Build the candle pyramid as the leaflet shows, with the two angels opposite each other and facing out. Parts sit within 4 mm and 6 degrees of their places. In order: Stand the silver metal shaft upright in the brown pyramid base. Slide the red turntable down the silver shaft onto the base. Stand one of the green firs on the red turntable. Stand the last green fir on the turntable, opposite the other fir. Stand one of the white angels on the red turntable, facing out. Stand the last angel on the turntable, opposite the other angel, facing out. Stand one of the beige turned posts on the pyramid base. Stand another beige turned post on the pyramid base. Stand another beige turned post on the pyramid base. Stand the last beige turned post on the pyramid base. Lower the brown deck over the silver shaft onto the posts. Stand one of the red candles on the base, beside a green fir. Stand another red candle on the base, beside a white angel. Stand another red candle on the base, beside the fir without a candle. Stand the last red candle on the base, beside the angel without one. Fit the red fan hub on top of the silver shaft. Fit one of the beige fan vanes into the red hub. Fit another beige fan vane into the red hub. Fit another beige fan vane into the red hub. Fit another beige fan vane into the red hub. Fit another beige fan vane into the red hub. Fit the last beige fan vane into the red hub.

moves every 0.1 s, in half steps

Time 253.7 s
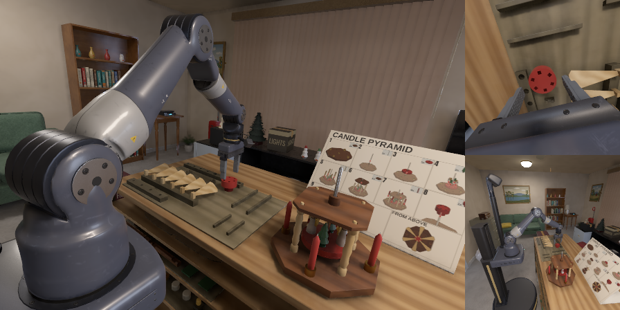C518 R503585458500600500447500415079e473479394

hold
hold
R500516498
R501534496
R501538496
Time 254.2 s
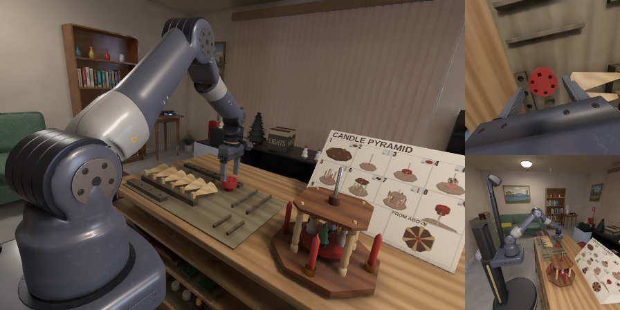C518 R503589458500600500447500415079e473481395

R498532498
R498522498
R500516498
R500506498
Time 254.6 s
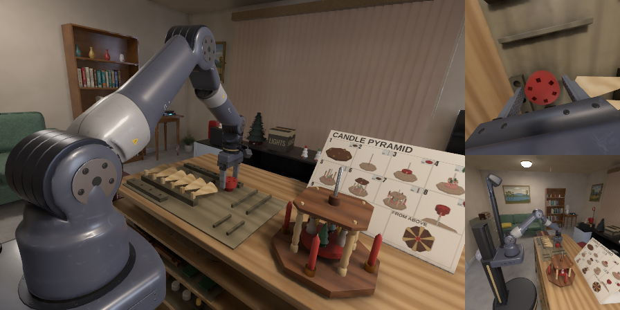C518 R503594458500600500447500415079e474484397

hold
hold
R500498498500500500475
hold
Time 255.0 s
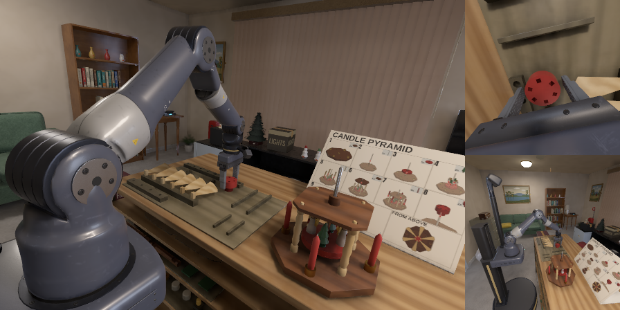C518 R503595458500600500447500415073e474484398

hold
hold
hold
hold
R501494496
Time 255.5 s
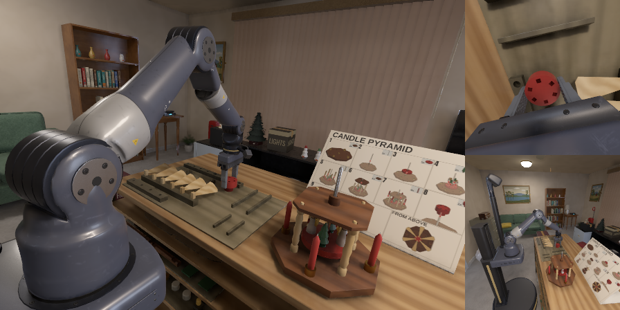C518 R503595458500600500447500415061e474484398

R498486498500500500504
R500476498
R503468496
R508460485
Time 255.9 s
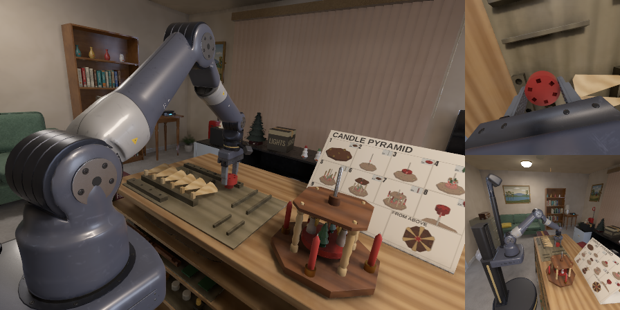C518 R503590457500600500447500415061e474482396

R516456474500498500500
R528450459500496500500
R538446442500494500500
R545444431500492500500
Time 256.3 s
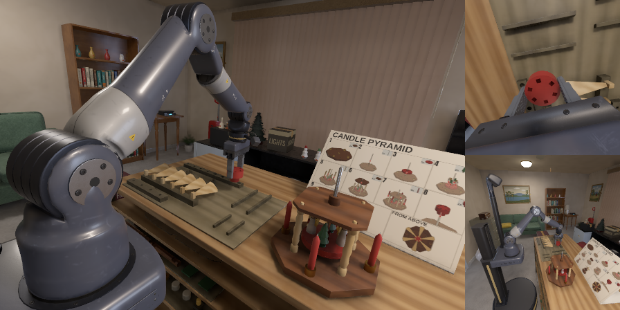C518 R509580449500600500450500414061e475474388

R550446428500490500500
R550446426500488500500
R550446424498488500500
R550448426498488500500
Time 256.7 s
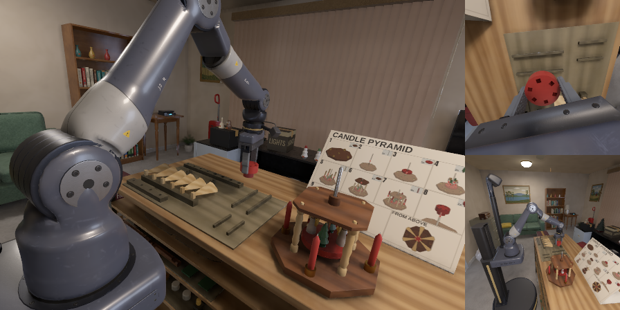C518 R519570435500600501456501410061e477465376

R550448426500488500500
R550448424500488500500
R550448424498488500500
R550448426498488500500
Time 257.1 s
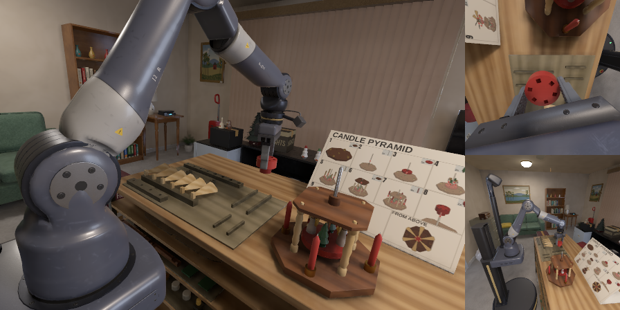C518 R531557417500600500466500406061e477460365

R550448426500488500500
R550446424500488500500
R550448426498488500500
R550450426498488500500
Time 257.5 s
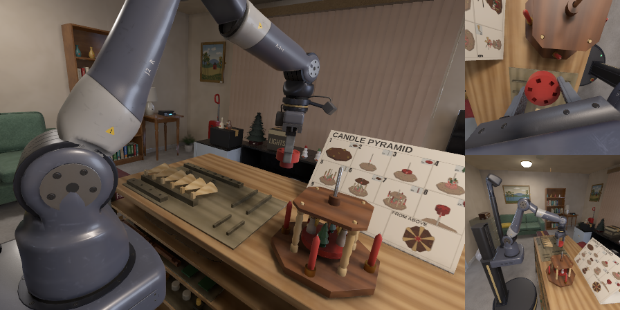C518 R542546401500600500475500403061e478457356

R550448426500488500500
R550448424500488500500
R550450426498488500500
R548454428498490500500
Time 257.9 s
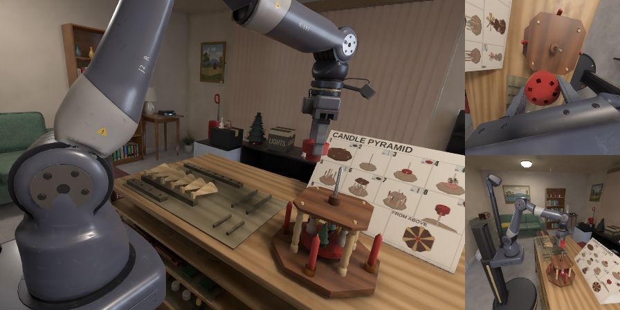C518 R554535385500600500484500401061e480456349

R543462435500492500500
R538476444
R528494459500498500500
R518506474
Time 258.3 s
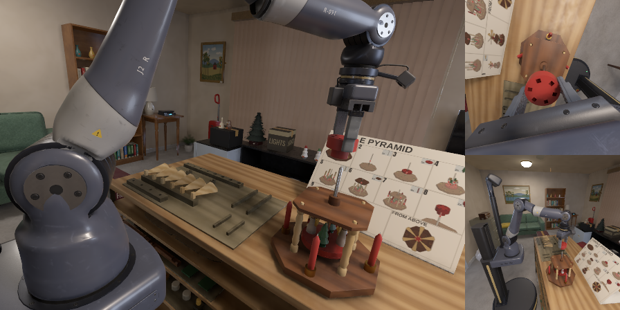C518 R562530373499600500488500401061e484457345

R506514489
R501516496498500498500
R498514498
R498508500
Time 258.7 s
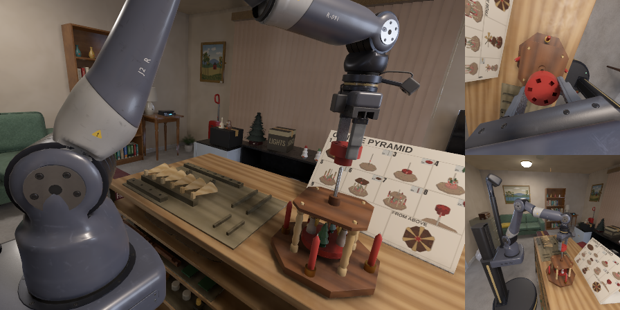C518 R563533371500600500488500401061e485457345

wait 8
R498500500
hold
R498498500
hold
hold
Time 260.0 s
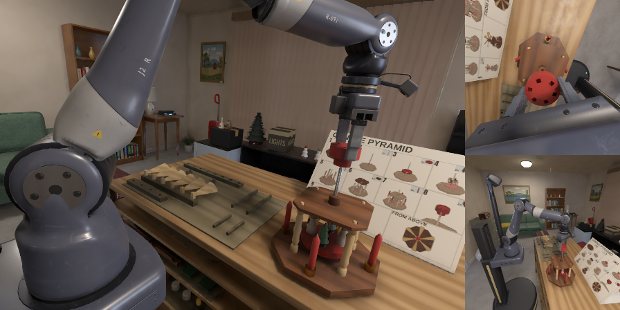C518 R563534372500600500488500401061e485457345

R498502500
R498506500
R500506500
R500506498
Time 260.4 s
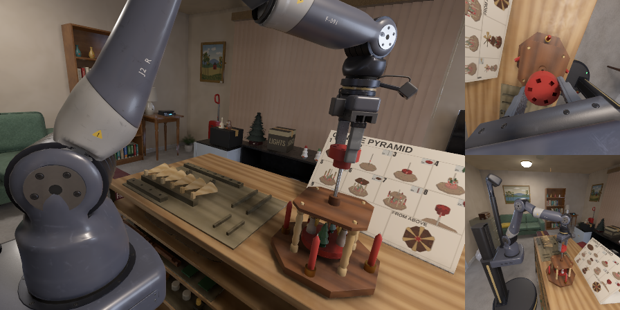C518 R563535372500600500488500401061e485457345

R498508498
R498510498
R498510500
R498510500
